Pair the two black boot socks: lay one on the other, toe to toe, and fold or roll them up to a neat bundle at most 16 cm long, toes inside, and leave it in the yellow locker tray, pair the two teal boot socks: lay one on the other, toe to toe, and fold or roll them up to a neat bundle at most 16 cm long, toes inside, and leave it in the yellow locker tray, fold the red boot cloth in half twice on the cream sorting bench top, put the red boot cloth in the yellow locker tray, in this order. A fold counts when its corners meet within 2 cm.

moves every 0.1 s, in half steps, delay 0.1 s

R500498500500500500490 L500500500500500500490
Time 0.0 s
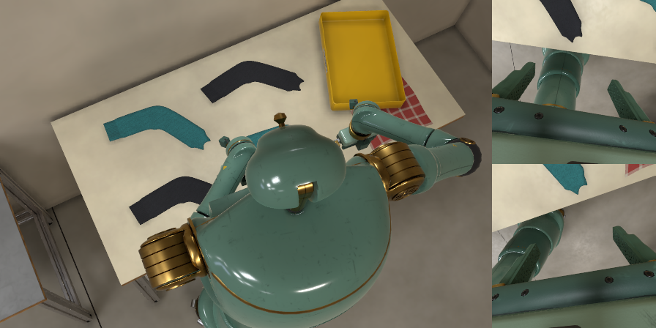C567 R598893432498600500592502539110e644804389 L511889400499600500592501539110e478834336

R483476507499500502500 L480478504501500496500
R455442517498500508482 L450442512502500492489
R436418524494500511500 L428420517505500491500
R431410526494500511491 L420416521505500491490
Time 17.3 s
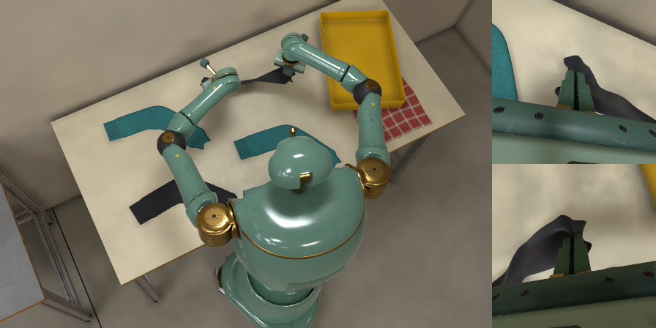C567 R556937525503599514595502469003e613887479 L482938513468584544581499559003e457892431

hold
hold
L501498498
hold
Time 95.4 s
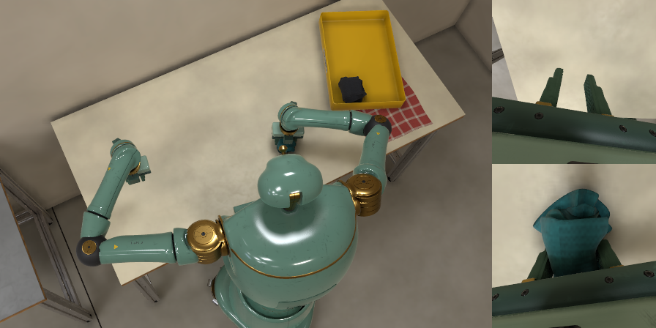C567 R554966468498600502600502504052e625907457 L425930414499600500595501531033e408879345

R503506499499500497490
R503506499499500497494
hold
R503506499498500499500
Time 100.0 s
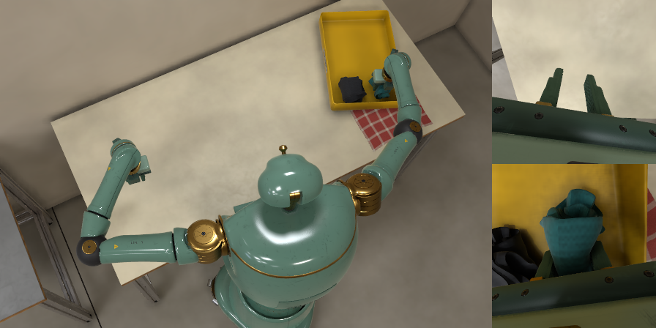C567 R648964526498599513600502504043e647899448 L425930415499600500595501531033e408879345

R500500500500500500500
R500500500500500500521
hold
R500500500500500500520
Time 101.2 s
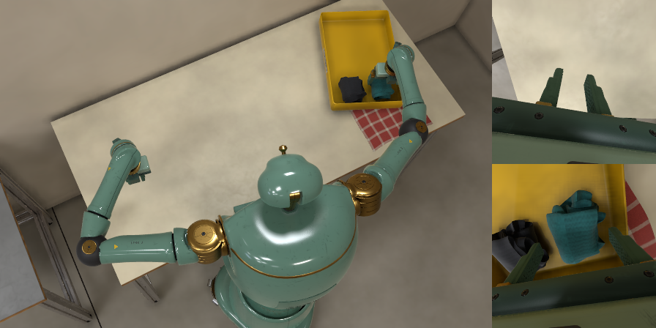C567 R648949526498599514600502504099e650894447 L425930414499600500595501531033e408879345

R499450497
hold
R500498500
hold
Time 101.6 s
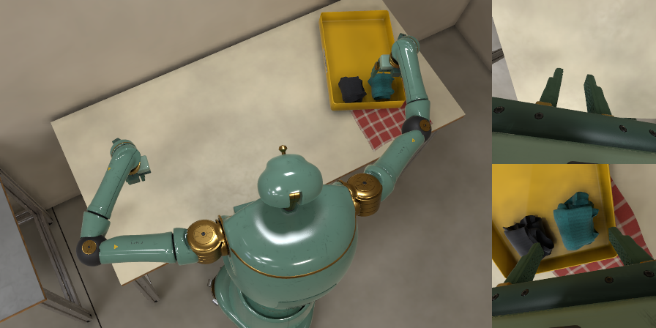C567 R648938526498599514600502504099e651890447 L425930414499600500595501531033e408879345

hold
B502495498
B505486496
B508475493
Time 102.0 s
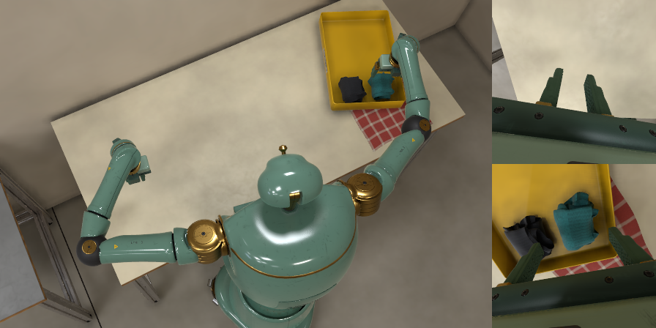C567 R649937526498599514600501504099e652890448 L425930415499600500595501531033e408879346

B512466490
B515457487
B517450485
B519443483
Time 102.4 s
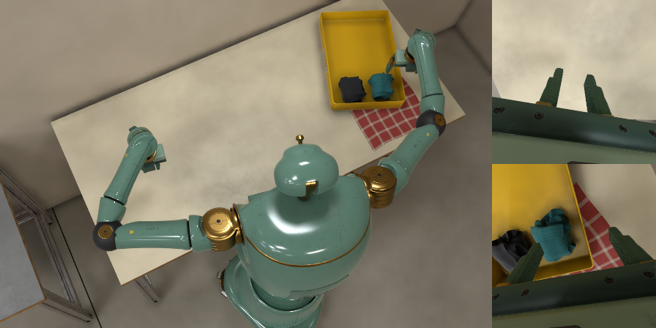C567 R665938532499599513600501501099e666890454 L439930427499600500596501528033e420879358

B521438481
B522435481
B522435480
B521435480
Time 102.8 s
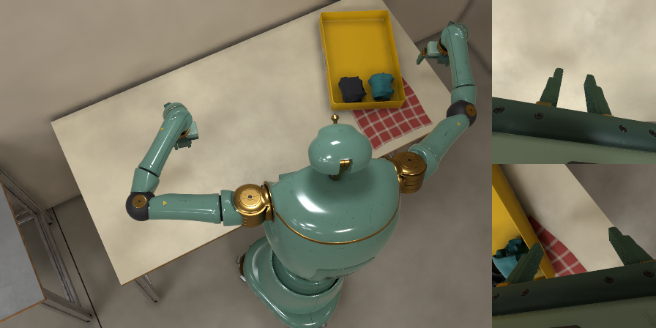C567 R697938542499599513600502495099e693890463 L465930449499600500597501523033e442879381

R501498498 B521437481
B520441483
B518447484
B516454486
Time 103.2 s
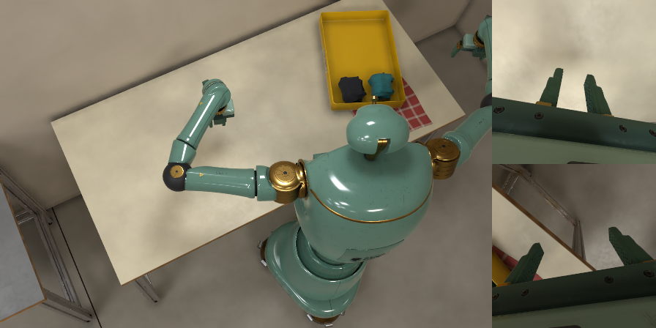C567 R730938550500599513599502490099e722890471 L494930470499600500598501518033e467879403

B513463489
B509472492
B506482494
hold
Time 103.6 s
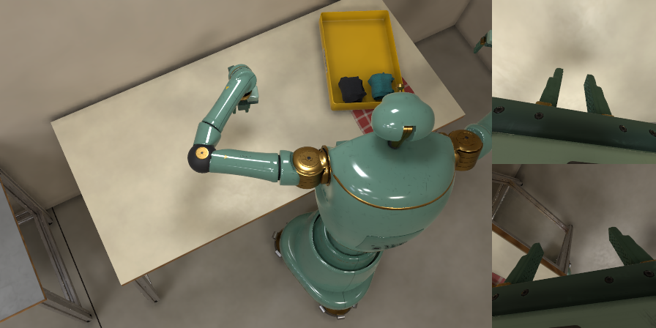C567 R751938554500599513599502487099e740890476 L512930482499600500599501514033e483879416

hold
hold
hold
hold
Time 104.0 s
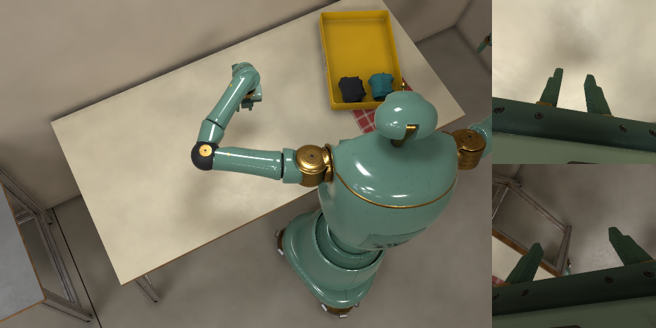C567 R753938554500599514599502486099e742890476 L514930483499600500599501514033e485879418

hold
hold
R462498501498498499493 L535502530502500501500
R425498504497494501486 L571504560504502501500
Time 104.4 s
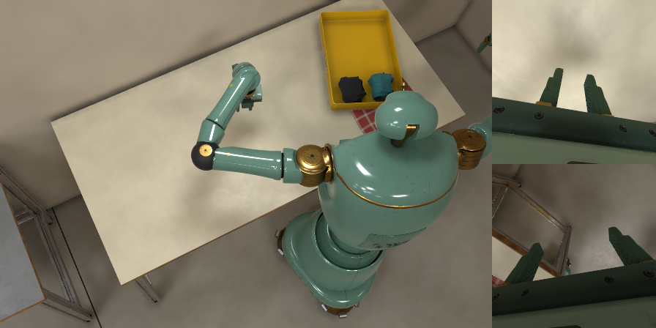C567 R753938554500599514599502486099e742890476 L514930483499600500599501514033e485879418

R408500505496494501500 L590506574
R406498504496494501493 L588506574504502499500
R407496502496494501500 L586504573
R407496502496492501493 L585504575506502500504
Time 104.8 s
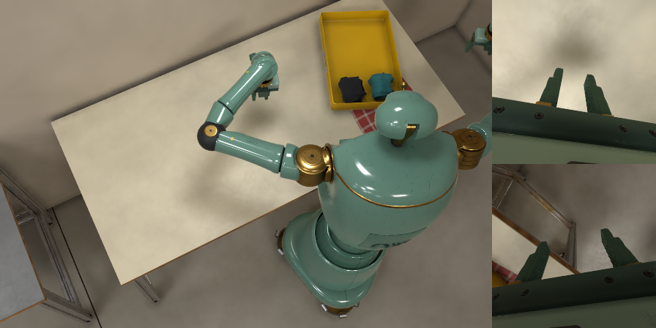C567 R736938555500599511599501490078e740891478 L530932497499600502599501513033e489882437

R408498505496492501500 L587506578
R408498505497494501493 L587506576506502500500
R409498503497494501500 L585504575506502500497
R409498503496494501493 L585504575506504500500
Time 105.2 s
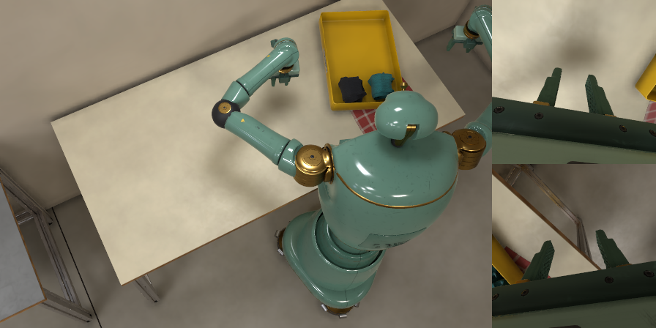C567 R716937556499600509600501495064e735892483 L548933513499600505599501511037e500884457

R409496503496494501500 L585504575
R409496503496494501493 L587504576506502500500
R408496505496492501500 L587504576506502500500
R408498505496492501493 L588504574506502500500
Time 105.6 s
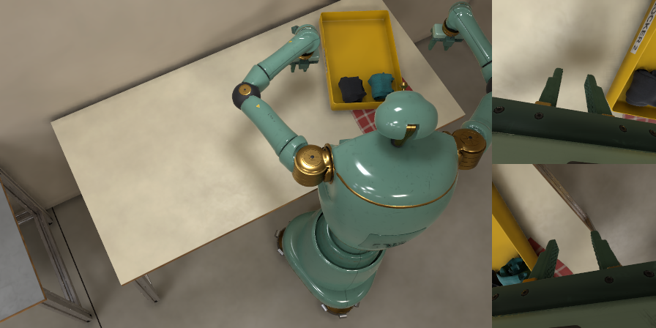C567 R697937557499600506600501499050e726892490 L566934529498600507600501510034e517885473

R408498505496494501500 L586506573506502500505
R409496503497494501493 L588506574506502500500
R409496503497494501500 L588504574506502500500
R415496503497494501500 L581504569506502500497
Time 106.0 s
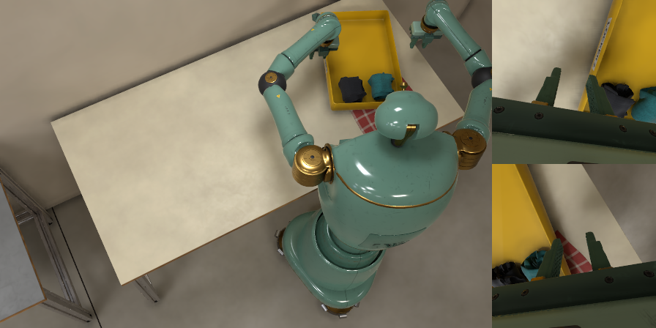C567 R677937558499600503600501504036e714891497 L585936545498600510600501508039e539886484

R445496502 L551502543506502500500
R479498500500498500500
L501496503
hold
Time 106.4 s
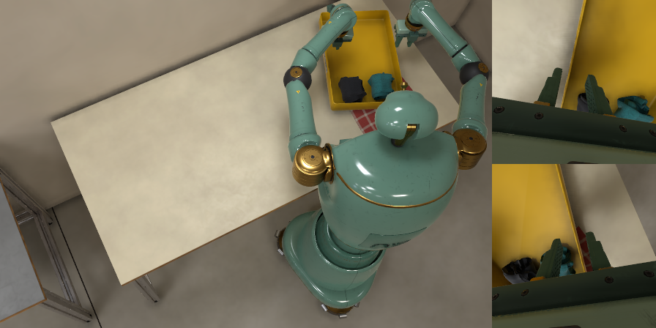C567 R666936559498600501600502507036e706891500 L596937554498599512600501507036e556885488

hold
hold
R501498498
hold
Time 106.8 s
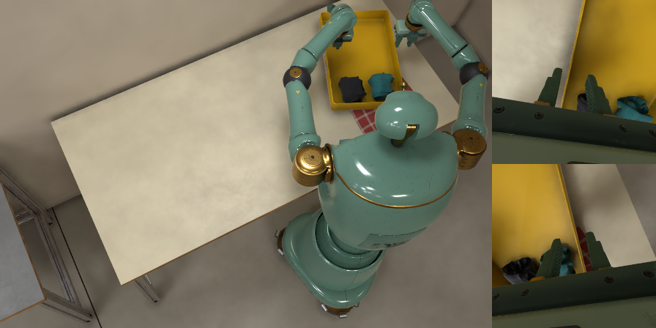C567 R666936559498600501600502507036e706891500 L596937554498599513600501507036e556885488

hold
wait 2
R498538499 L497538501510500501500
R496576501 L496576501520498502500
R493588502 L496588501518498502500
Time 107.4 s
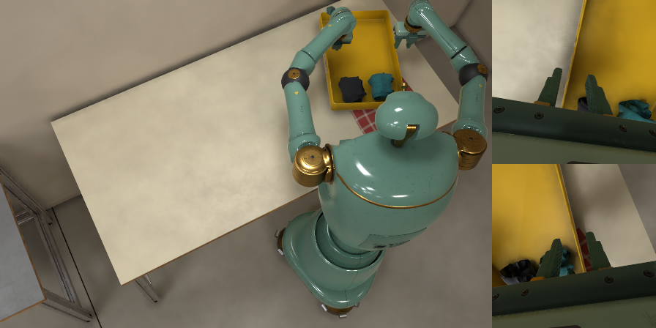C567 R666942559498600501600502507036e706892500 L596942554498598517600501507036e554887488

R495574503 L498576499511500499500
R498566499 L499566497
R501558498 L499558497502500501500
R501534498 L501536498
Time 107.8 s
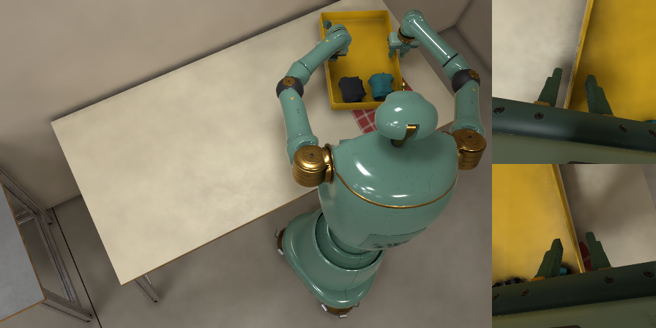C567 R665958560498600501600502507036e703901499 L595958555498597524600501508036e551897485

R501512498
hold
R501498498500500500482 L501498498500500500482
R500498500
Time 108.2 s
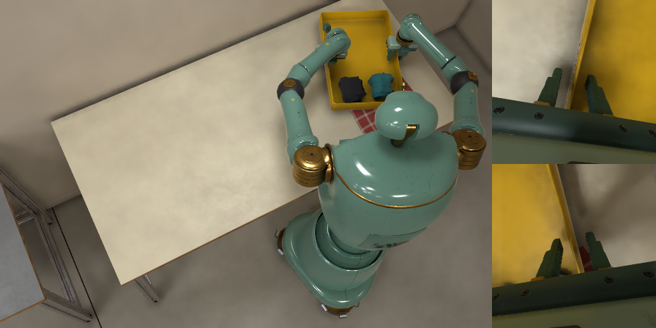C567 R665961559498600501600502507035e702903498 L595961554497597524600501508036e552900485

hold
hold
R501498498500500500482 L500498500500500500482
hold
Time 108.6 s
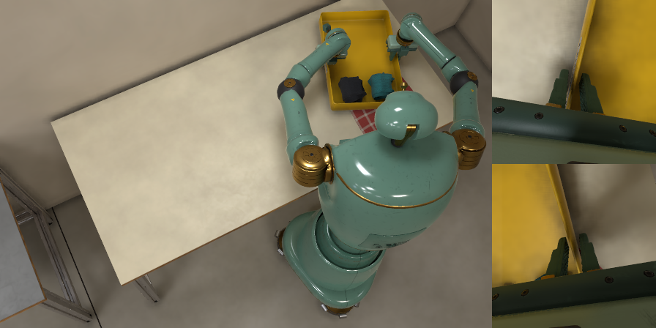C567 R665961560498600501600502507005e702903498 L595961554497597524600501508005e552900485

R498498499 L501498498
hold
R498496499 L501496498
R501478498500500500500 L501478498
R501458498 L501458498
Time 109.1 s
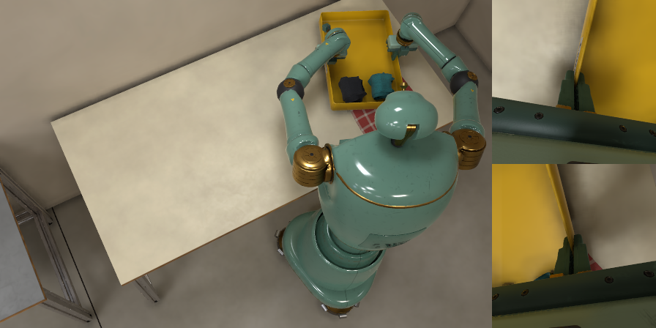C567 R665960560498600501600502508003e702903498 L595961554497597524600501508003e552900485

R501440498 L501438498
R501436498 L501436498
R500456500 L500456500
L500482500
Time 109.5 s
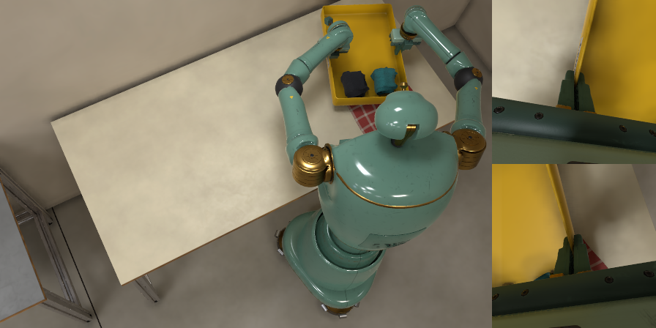C567 R665949560498600501600502508003e704898499 L595949554497597524600501508003e550895486

hold
R501496498 L501494498
hold
L501496498
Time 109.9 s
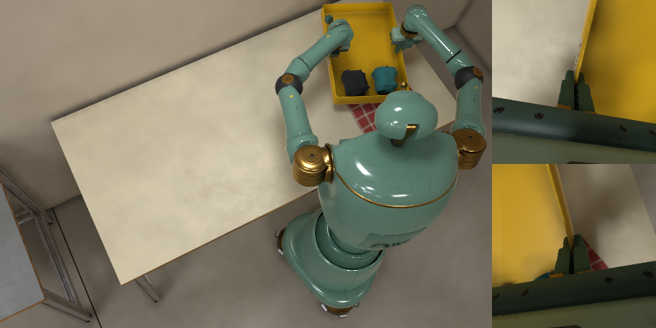C567 R665948560498600501600502508003e704897499 L595948555497597524600501508003e550894486

hold
hold
hold
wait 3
R467496473 L469496473
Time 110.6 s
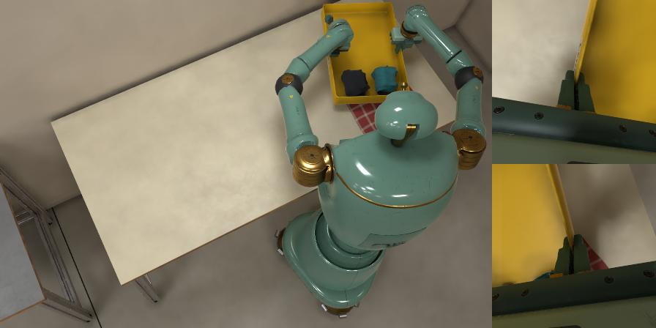C567 R665948560498600501600502508003e704897499 L595949555497597524600501508003e550894486

R435496448 L437496449
R417494436 L419496437
R419496437 L422496436
R423498438 L425498439
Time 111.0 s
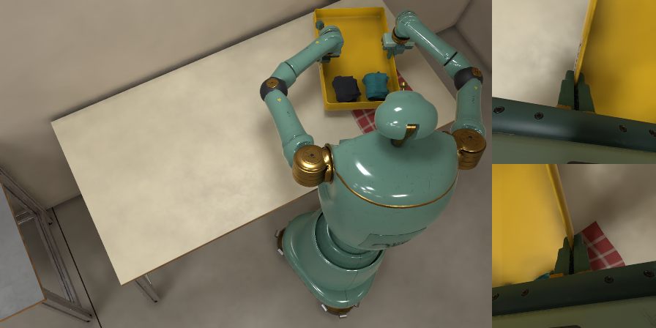C567 R654948551498600502600501507003e703898499 L584948547497597525600501508003e535895481

R424498436 L427498439
R422498436 L425498439
R424496436 L425498439
R424498436 L425498439
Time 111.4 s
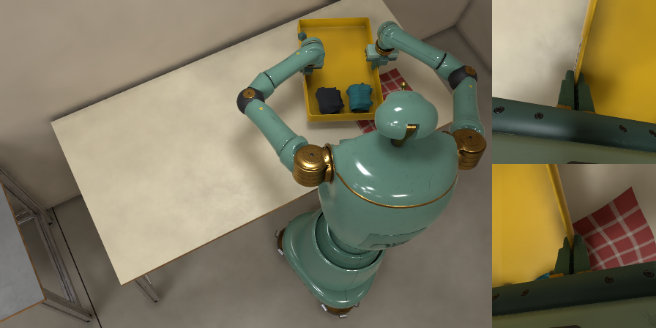C567 R638948539498600501600501507003e698898500 L568948534498597525600501507003e516895471

R423498438 L423498438
R423498438 L423498438
R423498438e444502503 L423496438
R423498438e441504500 L425496439
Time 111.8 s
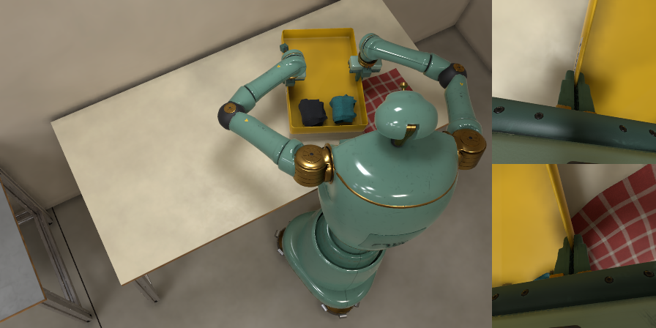C567 R622948526498600501600501507003e689897502 L552949521498597525600500507003e502894457

R423498438e437502499 L425496439500500500500
R425498439 L424498441
R426502441 L426500441
R438512451 L440510452
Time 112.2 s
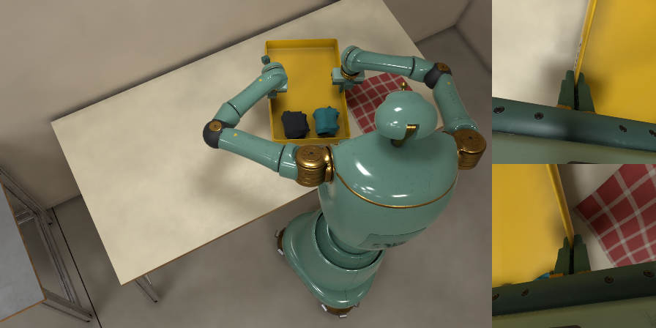C567 R605948513498600501600501507003e676897502 L535949509498597525600500507003e491891439

R455524463 L457522463
R477540478 L477538478
R492548491 L493548489
R499544497 L501544496
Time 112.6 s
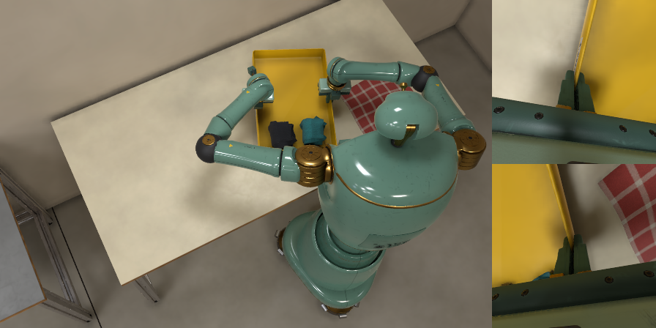C567 R595953505498600501600502507003e667900500 L525954501498597525600501507003e487890428

R500530500500500500515 L503532499500500500515
R500514500 L503516499
hold
hold
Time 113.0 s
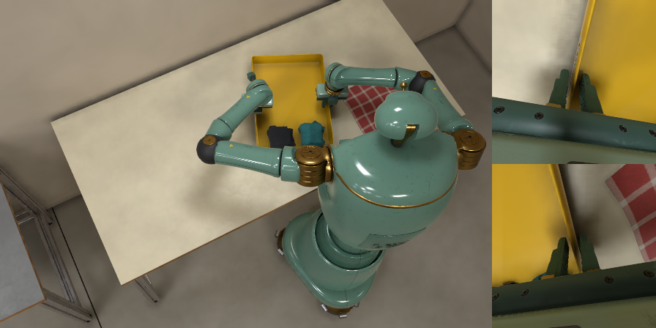C567 R595961505498600501600502507018e666905498 L525961501498597525600501507018e488892428

R502498501500500500518 L499500497498500499518
hold
R503492499 L500492500
R501458498 L500458500
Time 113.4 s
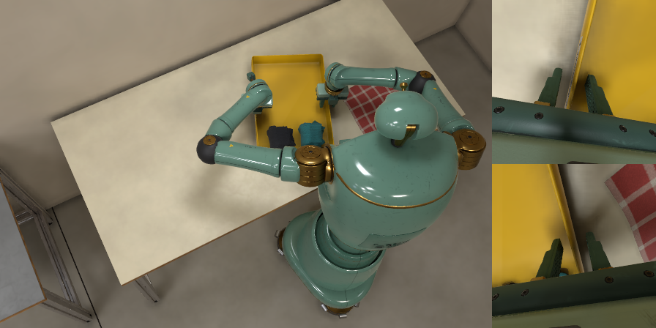C567 R595961505498600501600502507036e666905498 L525961501498597524600500507036e488892428

R501420498e500454515 L500420500
R499400497e497438516 L501400498
R499406497e496436513 L501404498
R499440497e495456509 L500438500
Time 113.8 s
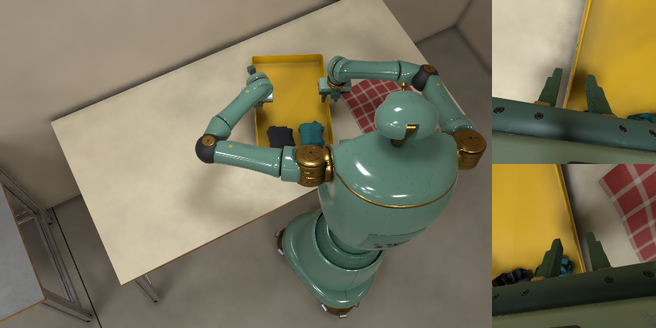C567 R595947505498600501600502507036e667896501 L525948501498597525600500507036e487888427

R501478498e497484503
R502498501501500498500 L500498500
hold
B500499500
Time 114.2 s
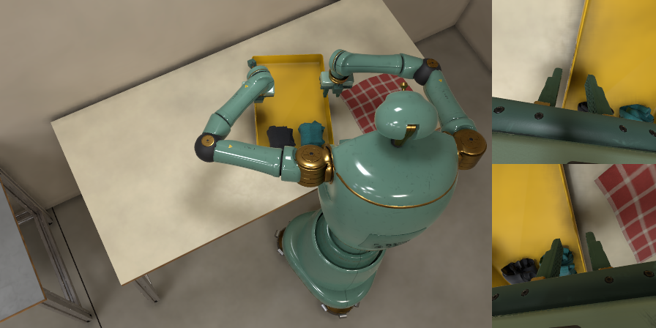C567 R595939505498600501600502507036e666891502 L525940501498597524600501507036e486886427

B496494505
B488485513
B480475521
B474467528
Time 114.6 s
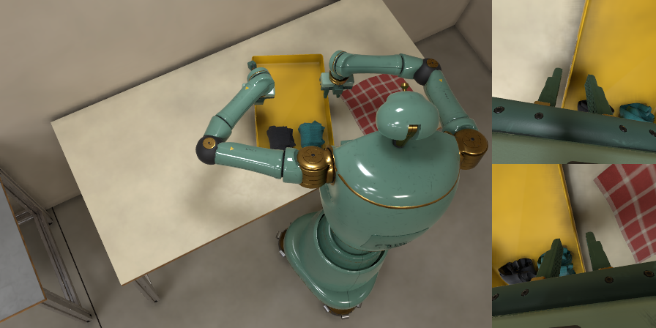C567 R596940503499600501600501509036e667891501 L526941498498597524600500509036e489886423

B471461532
B469460534
B470461533
B474466529
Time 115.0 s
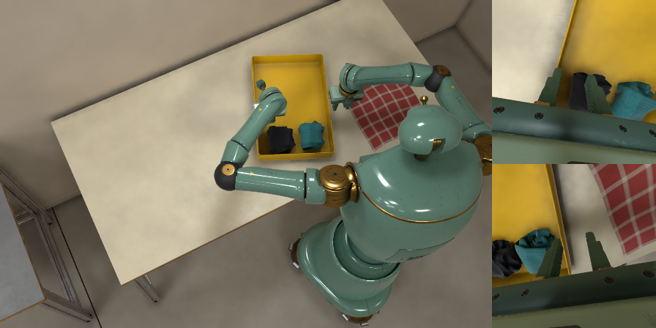C567 R604939491498600501598502517036e675890495 L535940479495597524598501517036e504886401

B480474522
B487484513
hold
hold
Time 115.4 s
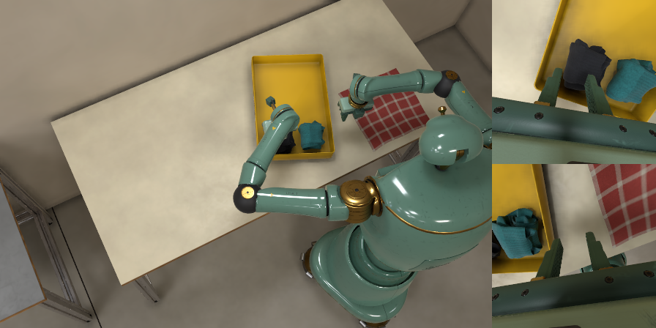C567 R611939482498600501597502524036e681891491 L543940465493597524597501524036e517886386

hold
hold
hold
hold
